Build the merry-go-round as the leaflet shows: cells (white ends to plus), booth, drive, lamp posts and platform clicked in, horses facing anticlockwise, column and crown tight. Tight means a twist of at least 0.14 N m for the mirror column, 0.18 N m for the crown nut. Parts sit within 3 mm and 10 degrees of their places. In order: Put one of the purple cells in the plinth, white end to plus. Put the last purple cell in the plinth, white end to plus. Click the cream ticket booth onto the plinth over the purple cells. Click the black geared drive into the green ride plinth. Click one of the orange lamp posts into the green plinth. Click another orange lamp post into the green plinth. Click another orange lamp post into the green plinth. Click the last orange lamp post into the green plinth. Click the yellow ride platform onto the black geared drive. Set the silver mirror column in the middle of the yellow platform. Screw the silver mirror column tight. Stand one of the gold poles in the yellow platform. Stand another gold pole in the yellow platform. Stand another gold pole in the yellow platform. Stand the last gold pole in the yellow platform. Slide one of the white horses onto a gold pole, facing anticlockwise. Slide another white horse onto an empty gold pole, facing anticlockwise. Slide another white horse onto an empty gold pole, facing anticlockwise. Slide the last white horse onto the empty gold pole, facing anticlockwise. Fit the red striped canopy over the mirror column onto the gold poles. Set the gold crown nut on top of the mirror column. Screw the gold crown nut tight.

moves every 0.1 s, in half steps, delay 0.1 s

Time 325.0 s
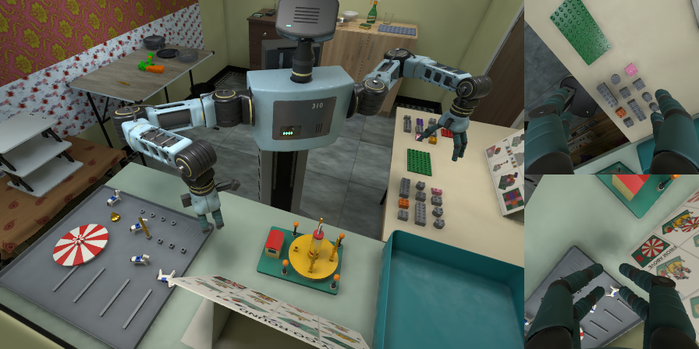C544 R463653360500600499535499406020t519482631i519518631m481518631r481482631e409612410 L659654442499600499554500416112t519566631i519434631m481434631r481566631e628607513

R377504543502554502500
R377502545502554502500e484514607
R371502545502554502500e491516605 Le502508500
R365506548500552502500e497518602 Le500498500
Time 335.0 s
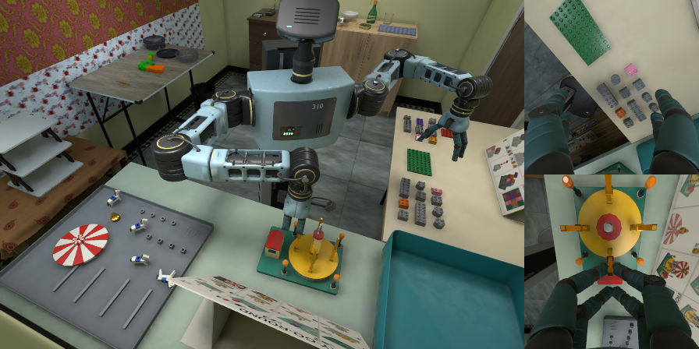C544 R523661362498600500470499405002t519490630i519508631m481507630r481496631e448609373 L659654442499600499554500416112t519566631i519434631m481434631r481566631e628607513

hold
Rt500508497i500486493
hold
R496498504
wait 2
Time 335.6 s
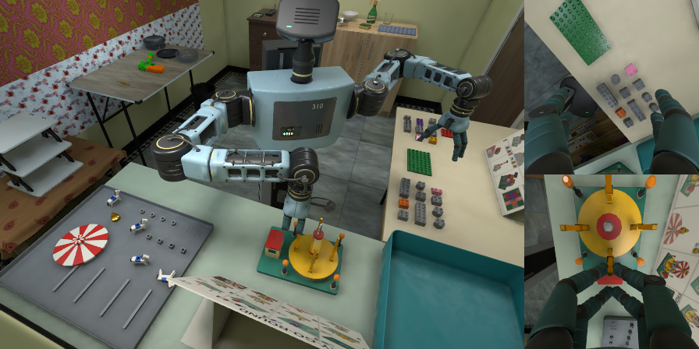C544 R523661362498600500470499405002t519489630i519507630m481507630r481496631e448609373 L659654442499600499554500416112t519566631i519434631m481434631r481566631e628607513

hold
hold
R496502502500500498500
R496504504
hold
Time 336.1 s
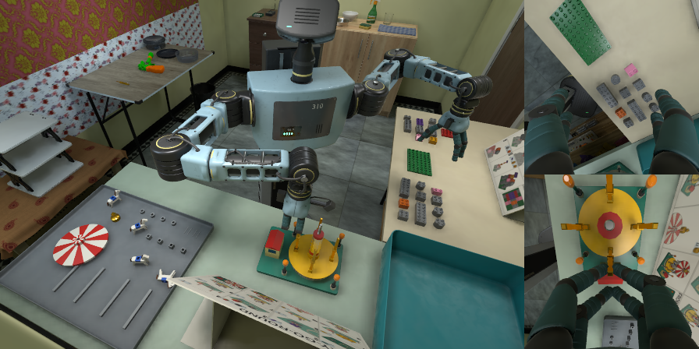C544 R522661362498600500470499405002t519489630i519507630m481507630r481496631e447609374 L659654442499600499554500416112t519566631i519434631m481434631r481566631e628607513

hold
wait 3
R500500502500502500500
R500502502
R500504500500504500500
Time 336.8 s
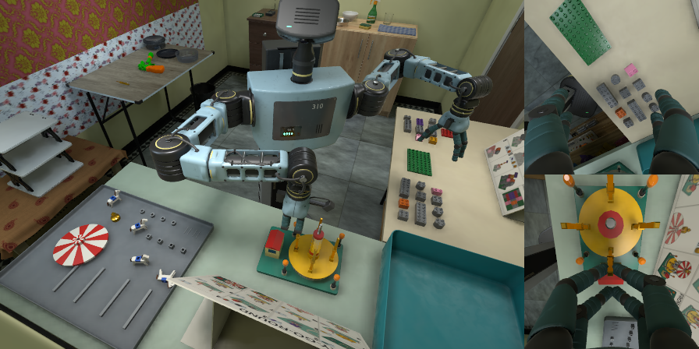C544 R522661363499600500470500405002t519489630i519507630m481507630r481496631e447610374 L659654442499600499554500416112t519566631i519434631m481434631r481566631e628607513

R498506500
R496506502
R496506504
R496508504
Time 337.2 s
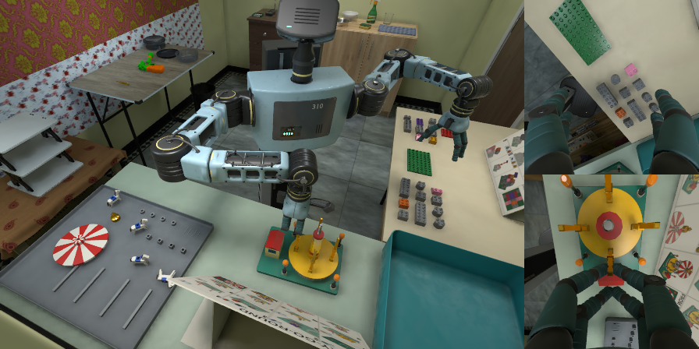C544 R522662362498600500468500405002t519489630i519507630m481507630r481496631e447610374 L659654442499600499554500416112t519566631i519434631m481434631r481566631e628607513

R498510502498500500500
R498512502
R498512502
R498512502
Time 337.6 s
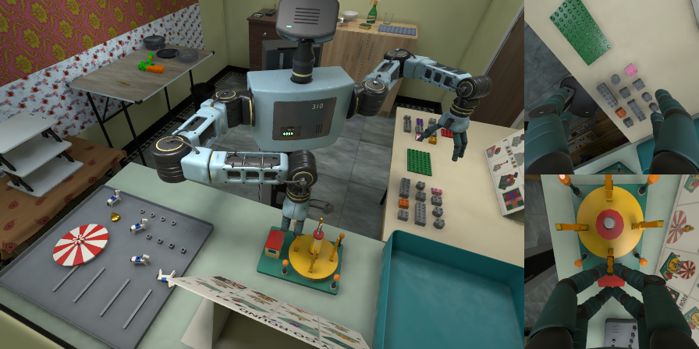C544 R522664363498600500468499405002t519489630i519507630m481507630r481496631e447611374 L659654442499600499554500416112t519566631i519434631m481434631r481566631e628607513

R498510502498500500500
R498508500
hold
R498500502
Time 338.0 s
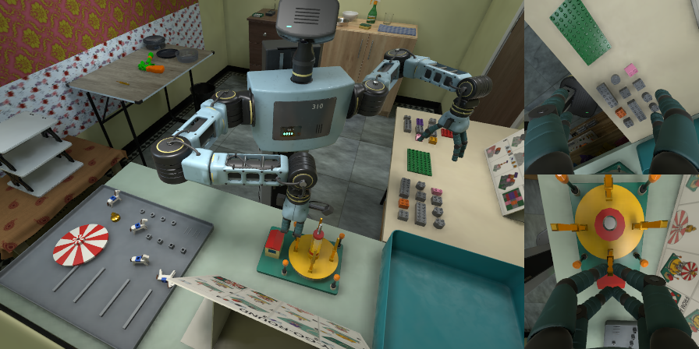C544 R522665363498600499468498405002t519489630i519507630m481507630r481496631e447611374 L659654442499600499554500416112t519566631i519434631m481434631r481566631e628607513

R498498502
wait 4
Rt500507497m500488494r500513493
Rt500504499i500493497m500494497r500506497
Rt500499500i500501500m500501500r500499500
Rt500498500i500503500m500502500r500497500
Rt500496500i500504500m500504500r500496500
Rt500491500i500510500m500510500r500488500
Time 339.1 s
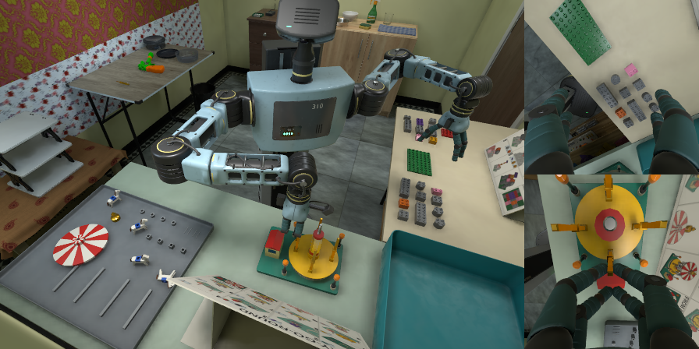C544 R522665363498600499468498405005t519488631i519509631m481508631r481494631e447611374 L659654442499600499554500416112t519566631i519434631m481434631r481566631e628607513

hold
Rt500497500r500491500
Rm500504500r500495500
Rt500501500
